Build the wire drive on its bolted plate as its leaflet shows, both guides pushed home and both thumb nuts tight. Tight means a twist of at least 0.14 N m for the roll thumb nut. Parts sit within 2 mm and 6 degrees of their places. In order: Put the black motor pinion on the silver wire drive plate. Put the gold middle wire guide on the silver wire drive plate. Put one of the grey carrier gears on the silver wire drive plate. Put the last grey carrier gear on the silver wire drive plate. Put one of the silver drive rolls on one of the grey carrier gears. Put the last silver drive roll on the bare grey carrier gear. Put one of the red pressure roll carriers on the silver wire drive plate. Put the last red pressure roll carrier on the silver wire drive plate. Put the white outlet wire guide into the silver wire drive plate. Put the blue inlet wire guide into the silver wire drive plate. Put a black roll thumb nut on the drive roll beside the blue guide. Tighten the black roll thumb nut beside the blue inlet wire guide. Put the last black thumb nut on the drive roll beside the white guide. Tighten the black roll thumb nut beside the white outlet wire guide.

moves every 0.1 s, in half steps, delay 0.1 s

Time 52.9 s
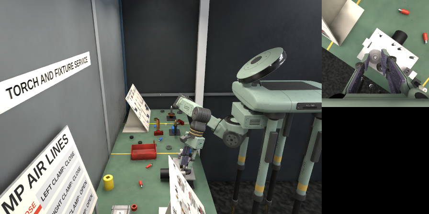C521 R531658468474595482443500582030e535618567

R491440556492528501500
R484452587494536499500
R482466603498538498500
R483478607500538498500
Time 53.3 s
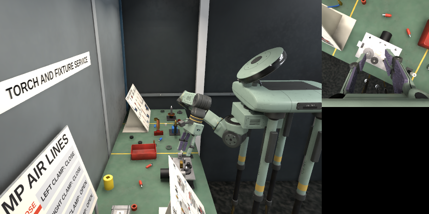C521 R529645479469593482460504592049e542616576

R484486601500536498500e552518566
R485492589500532498500e545520555
R488498566500524500500
R493500543500516500500
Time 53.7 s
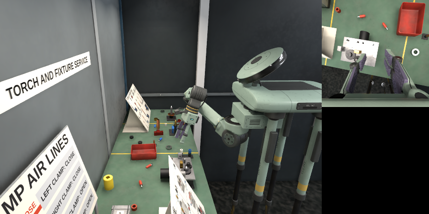C521 R526641500466594489485506599049e554619590

R497500523
hold
hold
hold
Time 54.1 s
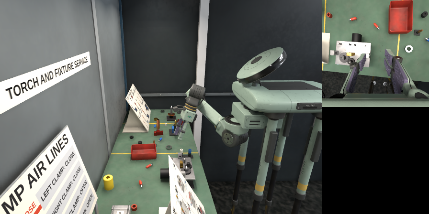C521 R525641506466593491492507599049e558620593

B499499500
B498495500
B496490500
B493485500
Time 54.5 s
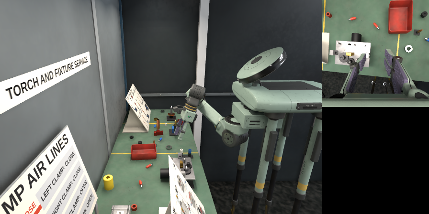C521 R526641507466594492492506600049e558620594

B491480500
B489475500
B487471501
B486468501
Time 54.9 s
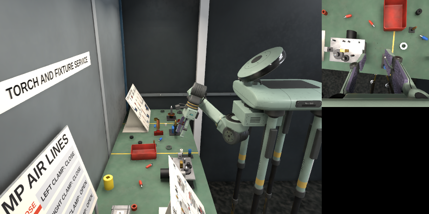C521 R529641515466594492492506600049e562620602

B485464500
B483461500
B482459500
B481458501
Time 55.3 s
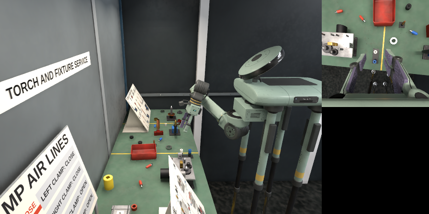C521 R536641530466594491492506600049e568620617

B481458501
B481457500
B482458500
B482459500
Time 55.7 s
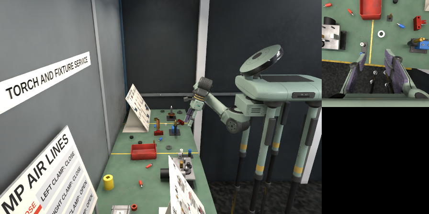C521 R544641548466593491492506599049e576620636

B483460501
B484463500
B485466500
B486469500
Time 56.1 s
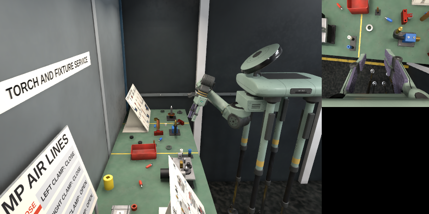C521 R552641565466593491492506599049e584620653

B488473501
B490477501
B493482500
B495488500
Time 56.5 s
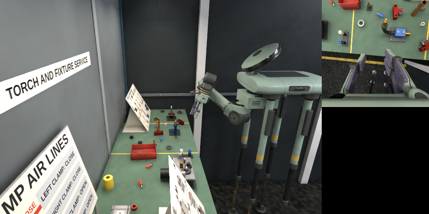C521 R557641577466593491492506599049e589620665

B497492500
hold
hold
hold
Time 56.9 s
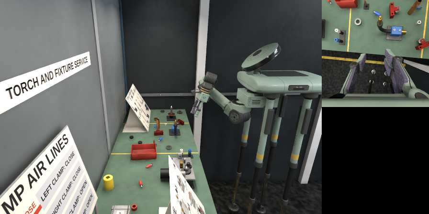C521 R559641581466593491492506599049e590620669

hold
hold
R496500519500508500500
R493500541500516498500
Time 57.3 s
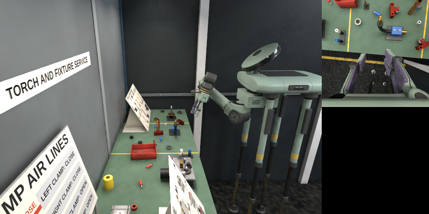C521 R559641581466594491492506599049e590620668

R491498563498524498500e546506535
R487498578498530500500e576494543
R486500586500534500500e579494541
R485502594500536500500
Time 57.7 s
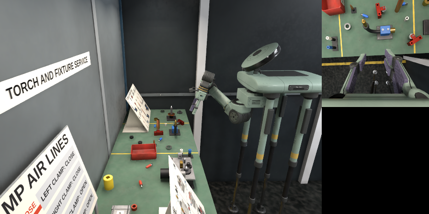C521 R557641593465594496508507599049e601620675

R485504594498536502500e580502533
R485506594498536502500e588492526
R485506594498536502500e573500520
R483508595498536502500e556512518
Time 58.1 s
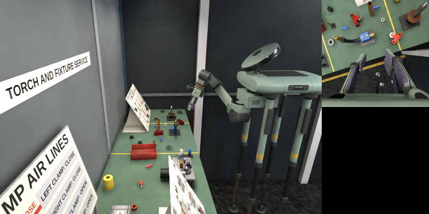C521 R554642614465593504535509593049e618621682

R483510595498536502500e548516516
R485510594498536502500e544514513
R485512596498538504500e546512511
R485514592498536504500e557490501
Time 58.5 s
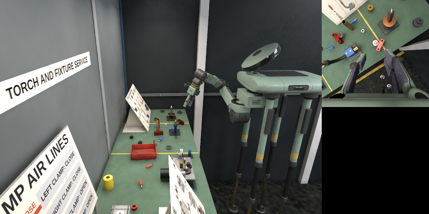C521 R550644635466593512559512580049e630624686

R485518594496536504500e556486497
R487518594496536504500e538498500
R485520594496536502500
R483520595496538500500
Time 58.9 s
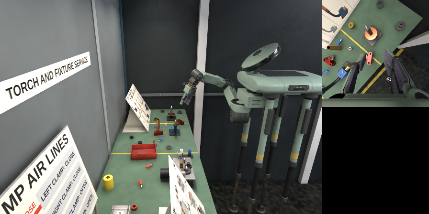C521 R547647655467593518578515561049e640623686

R484522590498536498500
R486524588498536496500
R487526582499536494500
R487528578501534490500
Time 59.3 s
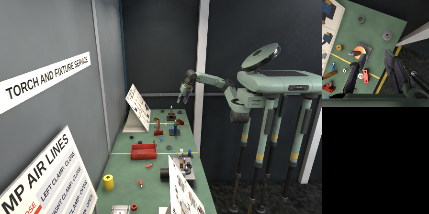C521 R545652673473594523590516540049e641625687

R489532574503534488500
R490536566504532485500
R492544551506530485500
R492548535507526487500
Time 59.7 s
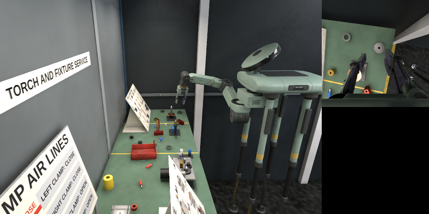C521 R542659692490595528599507513049e635623686

R496544517505516493500
R498538504504506498500
R500524500
hold
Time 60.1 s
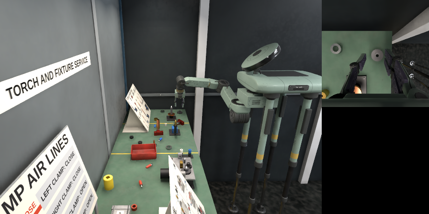C521 R541669697500595532600500500049e630625686

hold
hold
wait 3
R498498498
hold
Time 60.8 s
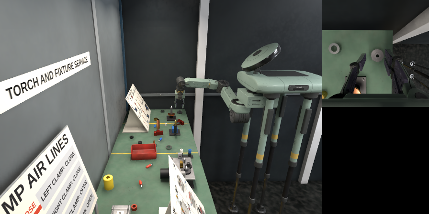C521 R541670697500595532600500500049e630625686

R500500498
hold
hold
R504514504500500500491
R509528505
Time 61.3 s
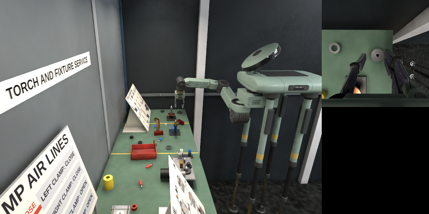C521 R541670697500595532600500500049e630625686

R509536505e509524509
R506536503500502500500
R502532502
R502524500500500500470
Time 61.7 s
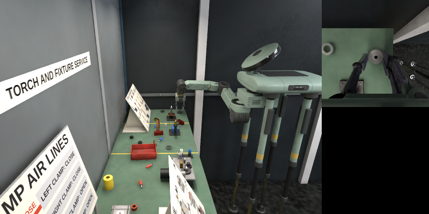C521 R543676698500595533600500500040e632629688

R500516500
R500508500
hold
hold
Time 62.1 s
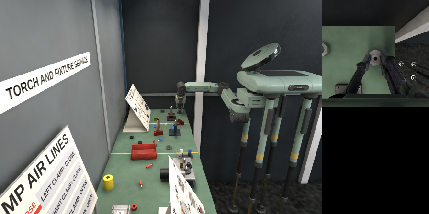C521 R543680698500595533600500499022e632631688

hold
hold
hold
R500498500
